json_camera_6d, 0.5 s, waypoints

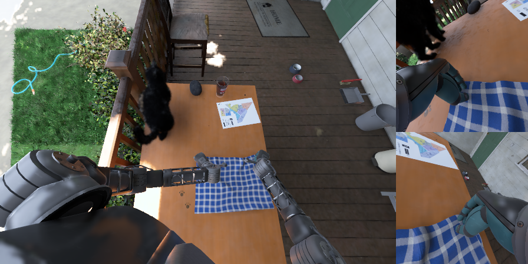R 372 169 911, 0 37 93, 61 -74 29, 11, tips 15 33 124, 21 58 125, 4 59 125, -13 61 122. L 27 185 905, 0 37 93, 55 78 -31, 11, tips 16 -33 124, 21 -58 125, 4 -59 125, -13 -61 122. Base. Camera 926, 0 -36 -93
{"right": {"position": [0.372, 0.169, 0.911], "rotation": [-0.790, -0.571, 0.223, 0.613, -0.735, 0.290], "gripper": 0.011, "thumb": [0.015, 0.033, 0.124], "index": [0.021, 0.058, 0.125], "middle": [0.004, 0.059, 0.125], "ring": [-0.013, 0.061, 0.122]}, "left": {"position": [0.027, 0.185, 0.905], "rotation": [0.834, -0.513, 0.204, 0.552, 0.775, -0.307], "gripper": 0.011, "thumb": [0.016, -0.033, 0.124], "index": [0.021, -0.058, 0.125], "middle": [0.004, -0.059, 0.125], "ring": [-0.013, -0.061, 0.122]}, "base": [0.000, 0.000, 0.000]}

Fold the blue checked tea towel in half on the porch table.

{"right": {"position": [0.371, 0.173, 0.914], "rotation": [-0.790, -0.570, 0.226, 0.614, -0.734, 0.291], "gripper": 0.015, "thumb": [0.015, 0.034, 0.124], "index": [0.021, 0.064, 0.126], "middle": [0.004, 0.062, 0.126], "ring": [-0.013, 0.061, 0.122]}, "left": {"position": [0.009, 0.187, 0.909], "rotation": [0.834, -0.510, 0.213, 0.552, 0.776, -0.306], "gripper": 0.014, "thumb": [0.015, -0.033, 0.124], "index": [0.022, -0.064, 0.126], "middle": [0.003, -0.062, 0.126], "ring": [-0.013, -0.061, 0.122]}, "base": [0.000, 0.000, 0.000]}
